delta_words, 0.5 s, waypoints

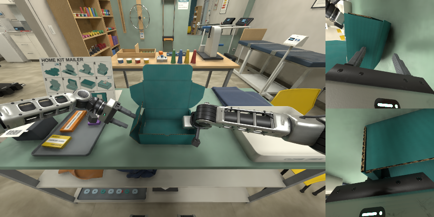R 140 424 359, 0 87 49, -100 0 1, 9. L -160 377 357, 79 61 -1, -61 79 0, 76. Base. Head 0 40. Camera 449, 0 64 77, 100 0 0

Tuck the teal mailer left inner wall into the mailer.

R left 1 down 4 tipaway 1 close 9 L right 65 up 4 tipleft 7 close 15 B500500500 E500500
